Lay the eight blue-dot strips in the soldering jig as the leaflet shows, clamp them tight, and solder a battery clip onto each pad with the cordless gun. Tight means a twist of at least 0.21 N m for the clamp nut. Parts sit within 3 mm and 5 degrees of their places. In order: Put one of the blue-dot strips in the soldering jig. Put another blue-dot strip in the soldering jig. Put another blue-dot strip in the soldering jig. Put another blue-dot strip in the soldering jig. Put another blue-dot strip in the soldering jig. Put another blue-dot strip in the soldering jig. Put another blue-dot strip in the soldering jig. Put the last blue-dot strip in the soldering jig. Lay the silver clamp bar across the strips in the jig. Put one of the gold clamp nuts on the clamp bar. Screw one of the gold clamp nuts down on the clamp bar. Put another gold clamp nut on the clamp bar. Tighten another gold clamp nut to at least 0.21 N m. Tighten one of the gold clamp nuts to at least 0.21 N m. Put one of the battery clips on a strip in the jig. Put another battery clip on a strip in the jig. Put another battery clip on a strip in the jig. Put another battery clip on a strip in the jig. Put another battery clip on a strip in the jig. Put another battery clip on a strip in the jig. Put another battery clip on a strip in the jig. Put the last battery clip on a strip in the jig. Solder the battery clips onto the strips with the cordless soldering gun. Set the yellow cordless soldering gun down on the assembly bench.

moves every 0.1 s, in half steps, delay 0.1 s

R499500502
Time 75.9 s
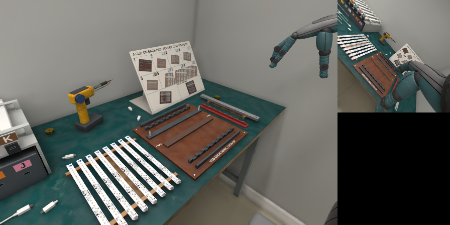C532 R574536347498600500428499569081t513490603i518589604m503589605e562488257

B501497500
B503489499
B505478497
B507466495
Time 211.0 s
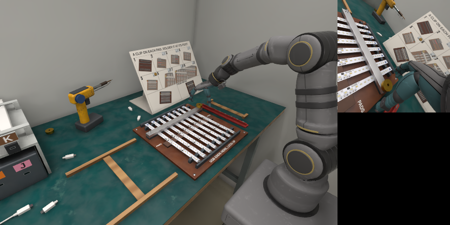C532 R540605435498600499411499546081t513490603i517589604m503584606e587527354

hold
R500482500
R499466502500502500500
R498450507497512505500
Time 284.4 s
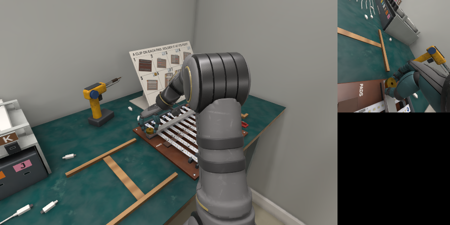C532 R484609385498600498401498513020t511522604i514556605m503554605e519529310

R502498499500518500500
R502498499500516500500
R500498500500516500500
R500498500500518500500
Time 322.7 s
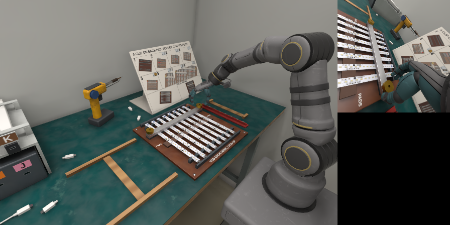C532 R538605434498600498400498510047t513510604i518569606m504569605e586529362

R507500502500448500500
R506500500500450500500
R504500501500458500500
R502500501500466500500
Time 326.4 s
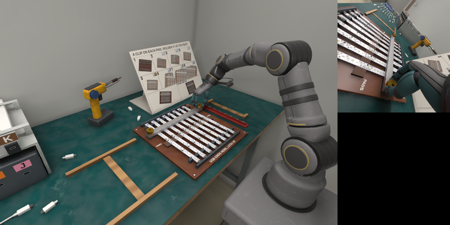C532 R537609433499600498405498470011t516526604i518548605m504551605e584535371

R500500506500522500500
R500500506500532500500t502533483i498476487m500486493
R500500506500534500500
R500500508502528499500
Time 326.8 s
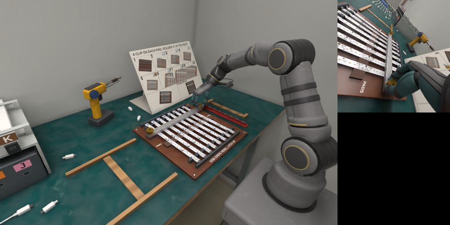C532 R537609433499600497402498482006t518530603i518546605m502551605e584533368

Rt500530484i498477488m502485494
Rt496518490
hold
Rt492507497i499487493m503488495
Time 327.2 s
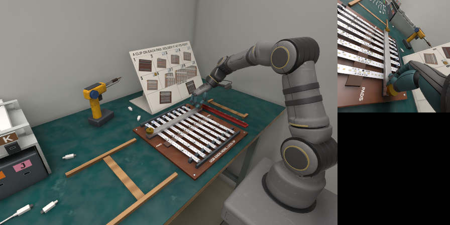C532 R537609432499600498401499488000t526555590i517535600m501550605e585532366

Rt492500503
R499502502500500500500i499486492
Rm500483493
Rt491501502
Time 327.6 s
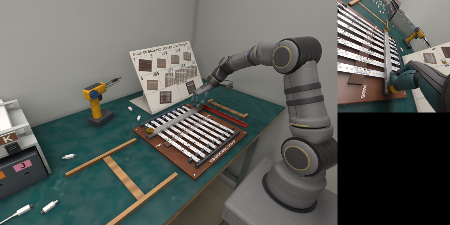C532 R538609432499600498401498488000t528554590i516531599m506553605e585532366

R499502504500500500500i499492495
Rt492503500i499496498m498483493
Ri499495498
R506498505t493498502i500498499m499488494
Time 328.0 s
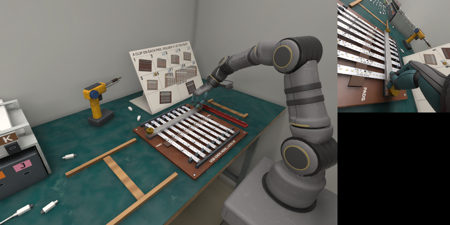C532 R537609431498600498401498488000t527556591i516529598m503548606e585531366

R506486507t490482510i501513505m500501498
R506480507499494498500t491465512i502531507m500515500
R505478509500482500500t490462512i502539507m499519500
R501482510500470500500t489467510i501541505m500516499
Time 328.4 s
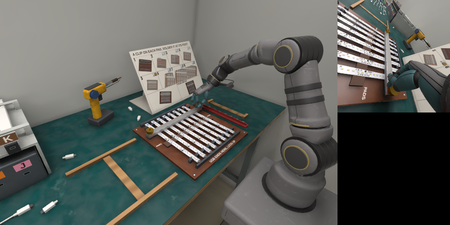C532 R538607431499600498401498485006t524534601i517545603m503560606e585531365

R497492511500458500500t489475504i500531501m500511499
R498494509500452500500i500509500m500504500
R498494509500450500500i500499500m500501500
R499496511500452500500i500495501m500499500
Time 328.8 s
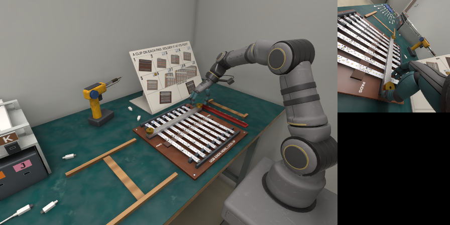C532 R537606432499600498407499463048t513511605i518572605m503570605e584535371

R499496511500454500500t499499500
R498498509500460500500
R499500504500468500500
R499502502500480500500
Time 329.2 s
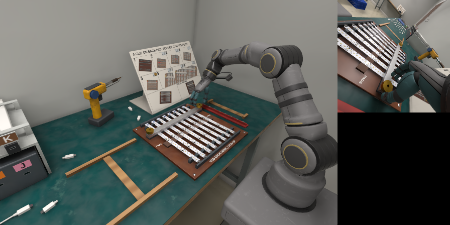C532 R537605433500600498418499443047t513510605i518569605m503569605e582540376

hold
hold
hold
hold
R501504502
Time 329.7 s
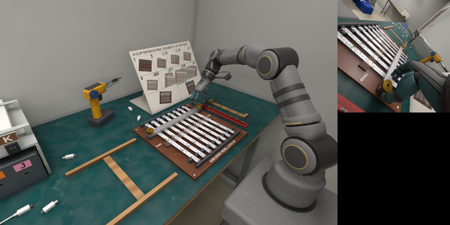C532 R537606433500600498421499439047t513510605i518569605m503569605e582541377

R501508502
R503514503
R503516503
R502516501
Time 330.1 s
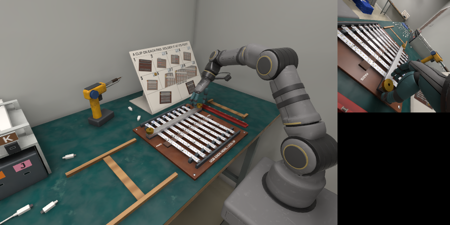C532 R537607433500600498421499439047t513510605i518569605m503569605e581541378

R501512502
hold
hold
hold
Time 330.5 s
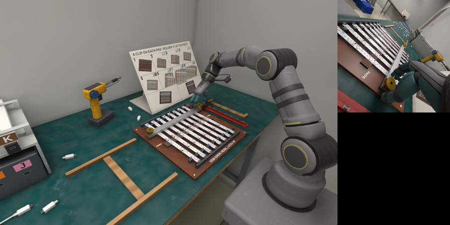C532 R537609434500600498421499439047t513510605i518569605m503569605e581542378

R500500500
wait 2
Rt500505500i500495500m500495500
hold
Ri500495500m500495500
Rt500504500i500495500m500495500
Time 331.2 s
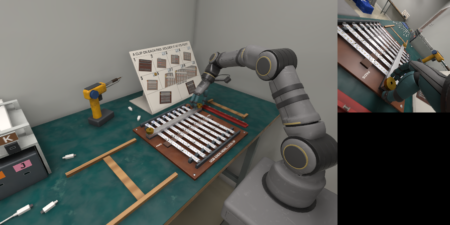C532 R537609434500600498421499439038t513514605i518564605m503565605e581542378

Rt500504500i500495500m500495500
Rt500504500i500495500m500495500
Rt500505500i500495500m500495500
Rt500505500i500494500m500495500
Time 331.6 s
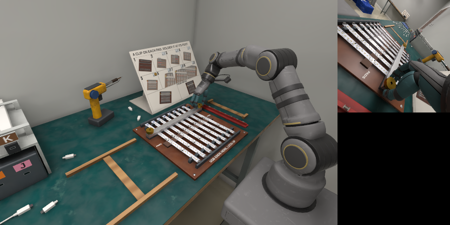C532 R537609433500600498421499439028t513518605i518559606m503559605e581542378

Rt500505500i500499500m500495500
Rt500500499m500495500
Rt500502499i500497499m500501500
Rt501516496i499487497m500496498
Rt502527492i499481494m500493497
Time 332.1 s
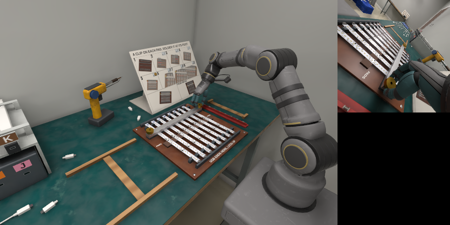C532 R537609433500600498421499439025t513519604i518558606m503556605e581542378

Rt502528490i499481493m500491496
Ri499481493
Rt503529488i499479492m501490496
Rt503532486i499477491m501489496
R499498502500508500500t504535483i499474489m501488495
R499500502500522500500
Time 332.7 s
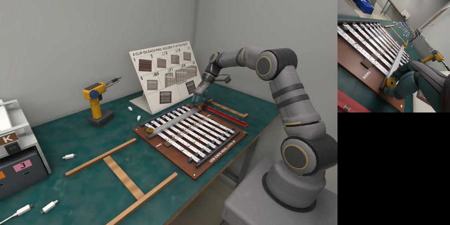C532 R537609433500600498420499440021t513522604i517556605m503555605e581542378

R499500502500534500500
R501500502500544500500
R501500502500540500500
hold
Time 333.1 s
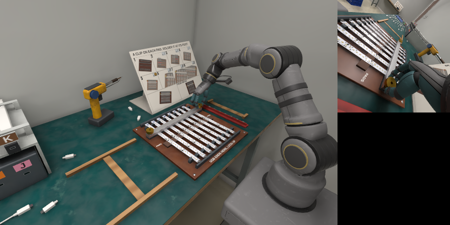C532 R537609434500600498410499456020t511523604i521555605m503555605e583538375

hold
hold
hold
hold
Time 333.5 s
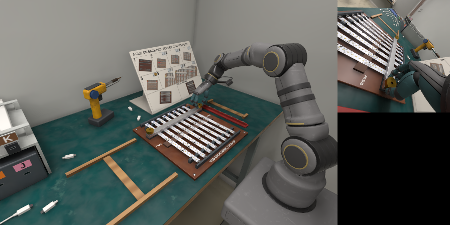C532 R538609434499600497408499461019t510523604i521555605m503555605e583537374

R499498502500514500500t509534484
R499498502500528500500
R499500502500540500500
R497500503500544500500
R497500503502534499500t512534484i495475489
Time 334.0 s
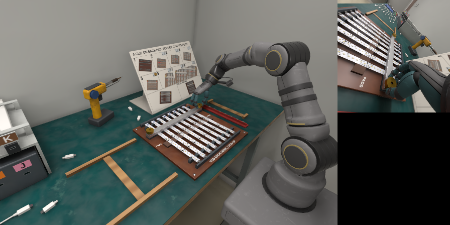C532 R538609434499600497404498471019t509523604i522555605m503555605e584535372

hold
Rt515534483i495475488
Rt507534483i498476489m500489496
hold
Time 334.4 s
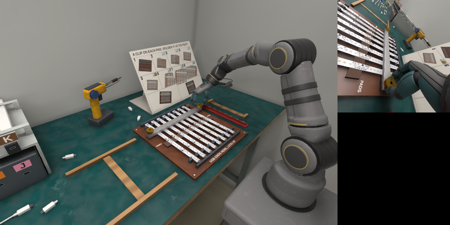C532 R538609435499600498401499485015t511525604i518553605m504551603e585533369

hold
hold
R500500500500512500500
R500500500500522500500
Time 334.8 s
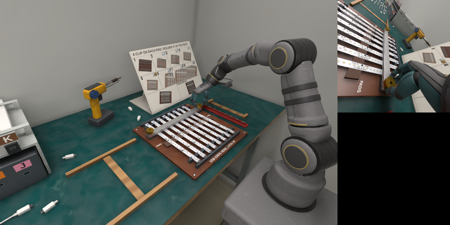C532 R538609435499600498401499486015t509524604i521554605m503551604e585533368

R500500500500532500500
R500500500500532500500
R500500500500526500500
Rt511533485i495476490m501490496
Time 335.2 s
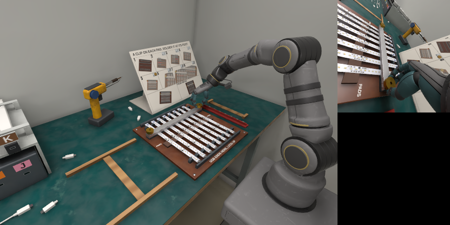C532 R538609435498600498400498501016t506524604i521554605m503552604e585531365

Rt512526490i495481492m501492497
hold
Rt513529488i496479491
Rt514533486i499477491m501490496
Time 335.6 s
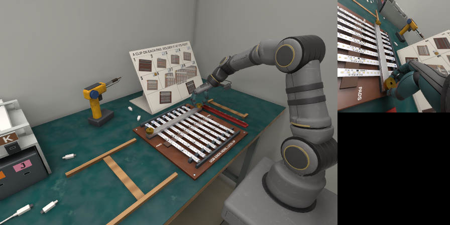C532 R538609435498600498400498505018t505523604i517554606m503553605e585531364

Rt514536483i500474489m501489495
Rt514538481i503473488
R500500494t508528488i504478491m501494497
R499500490t501509498i499492498m500501501
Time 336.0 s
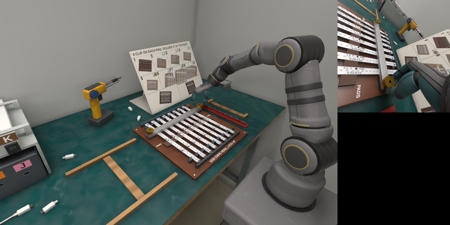C532 R539609437498600499400498506013t510525604i516556606m503546602e586531365

Rt498498500i496499499m499505502
R498500488t498497500i496500499m499506502
R499500490498494499500t499497500i498500499m500505501
R500500494498472501500t500497500i499501500m500504501
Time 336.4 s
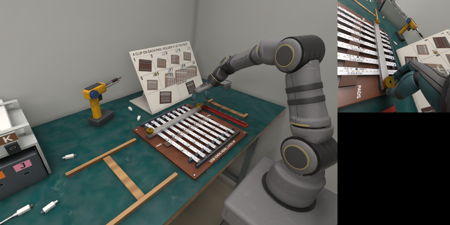C532 R538609436498600499400499506020t507522604i513558606m502551604e586531364

R500500494498446501500t501494500i499504500m501507500
R501500496500426500500t504490500i501510499m501513500
R500498500500416500500t504491500i503509499m501514500
R501500502500412500500t504494500i503505499m501509500
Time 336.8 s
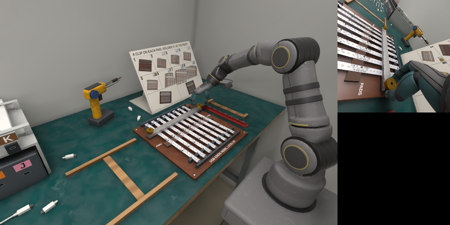C532 R538609434499600498402499480035t509515604i513564605m503561605e584535370

R500500500500416500500t502498500i502501500
R502500499500438500500i503499500
Ri502499501m500499501
hold
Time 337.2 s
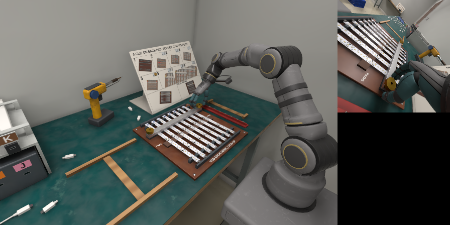C532 R537609433500600498418499442043t512511604i516567605m504567605e582541378

R500500500
R501500502500498500500
hold
hold
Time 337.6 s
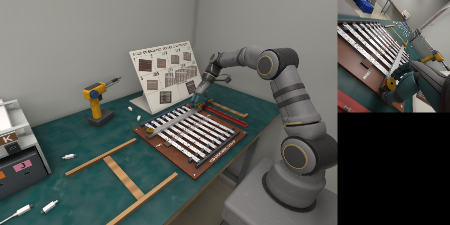C532 R537609433500600498421499439042t512511604i517566606m504567606e582541378

R500500500
Rt501503501i501497500m500497500
Rt501505501i501495500m500494500
Rt501505500i500494499
Rt500505500i500494500m500494500
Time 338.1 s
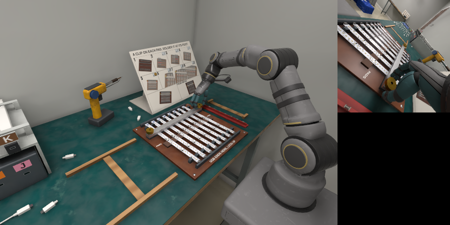C532 R537609433500600498421499439036t513514605i518563606m504563606e582541378

Rt500505500i500495500m500494500
Rt500504500i500496500m500494500
Rt500505500i500494500m500494500
Rt500505500i500499500m500499500
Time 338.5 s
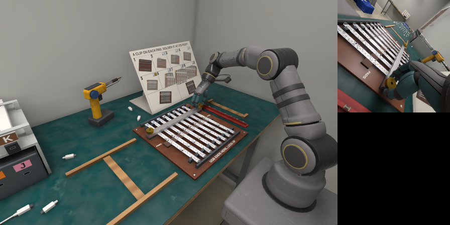C532 R537609433500600498421499439026t513519605i518558606m504557606e582541378

Rt500506499i500496499m500497499
Rt501515495i499491497m500495497
Rt502523491i499484494m500491496
Rt502525490i499483494m500490496
Rt502526490i499482494m500489496
Rm501489496
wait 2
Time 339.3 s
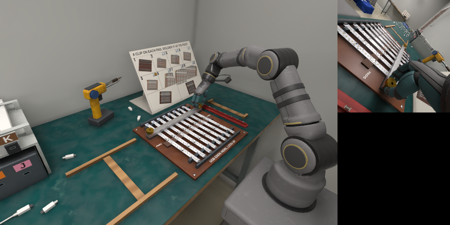C532 R537609433500600498421499439021t513522604i518556605m503555605e582541378

R499498502500514500500
R499498502500530500500
R499498502500542500500
R499498502500546500500
R499498502500536500500
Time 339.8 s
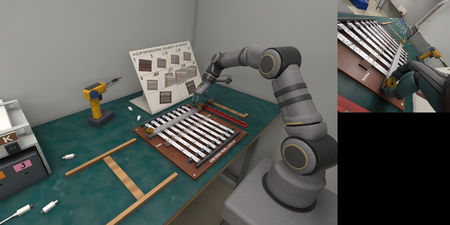C532 R537609433500600498413499450021t512522604i518555605m504556606e583538375

hold
Rt504525490i499484494m500488496
hold
hold
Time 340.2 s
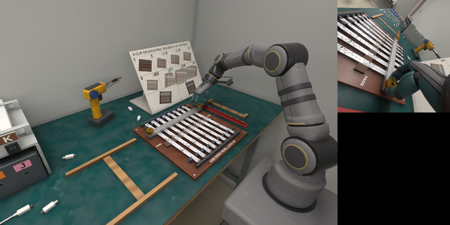C532 R538609434499600498408499461017t511524604i519553605m503555606e584537373

hold
R499500502500514500500t505528488i497482493m501487494
R499500502500528500500t505530487i497481492m501486494
R499500504500548500500t505531487i497480492
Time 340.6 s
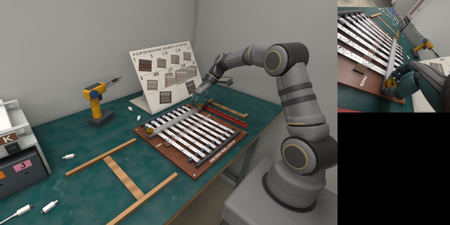C532 R538609434499600498406498466019t510523604i519554605m503555606e584536372

R499500504500564500500t506532486
R498500507500578500500
R498500507502584499500
R498500507502572499500
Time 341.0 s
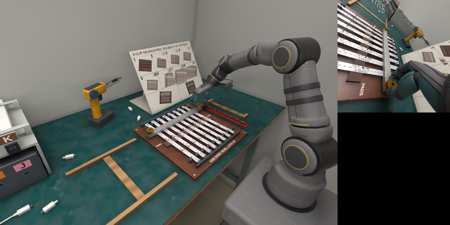C532 R538609434499600498400499500016t506524603i519552605m503554606e586531365

R500500508502558499500
R501500504500542500500t510529488m500488495
R501500504500536500500t512532486i499479491m500487495
R503500503500532500500
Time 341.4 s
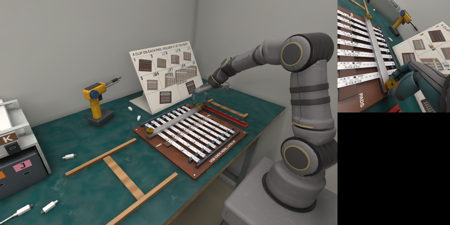C532 R539609435498600499404499527017t503524603i518553605m503554606e587528360

R503500503500536500500
R503498503500550500500t516532486
R504498505500564500500
R504498505500564500500t518533486m501486494
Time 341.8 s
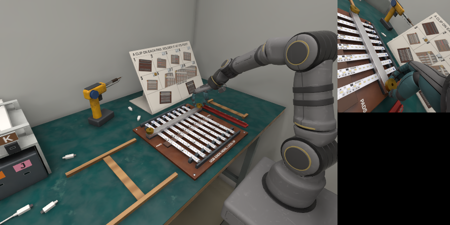C532 R539609435498600499412498547017t501524603i518553605m503555606e587526355

R504498505502554499500
R503498503502542499500t520533486
R505498503499536498500
R505500503499534498500
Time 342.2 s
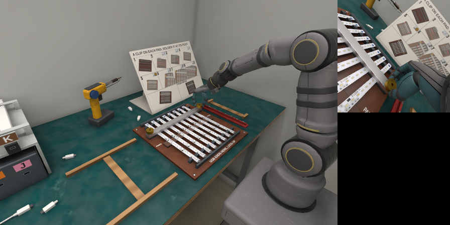C532 R540609435497600500426498568017t501524603i518553605m504555606e588525351

R505500503499534498500
R500500500500500500500t522533486
hold
hold
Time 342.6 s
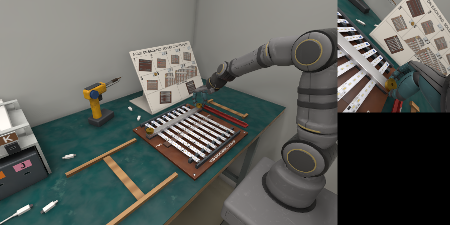C532 R540609435497600500431498572018t502523603i518553605m504554606e587525351

Rt522534485
hold
Rt519534486i499480492m500487495
R500500500t511517496i499490497m500494498
Rt499500500i499500500m501500500
Rt500499500i499501500m500501500
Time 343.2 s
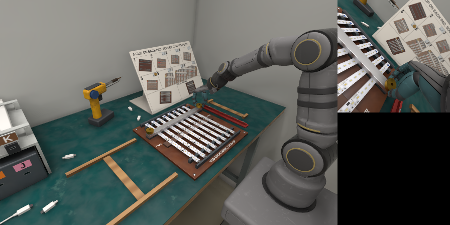C532 R540609435497600500429498570018t502523603i519553605m504555606e588525351

Rt501498500i499502500m500502500
Rt502498500i500502500m500502500
Rt502497500i499503500m500503500
Rt506492500i500509499m500508499
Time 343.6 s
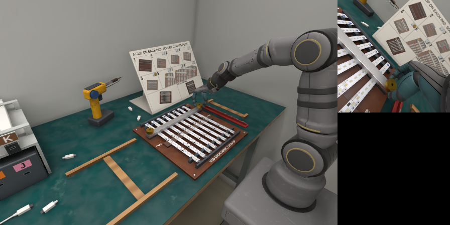C532 R540609435497600500429499571024t502520603i518556606m504557606e587525351

Rt509488501i499515500m500512499
Rt508491501i500511500
Rt506495501
hold
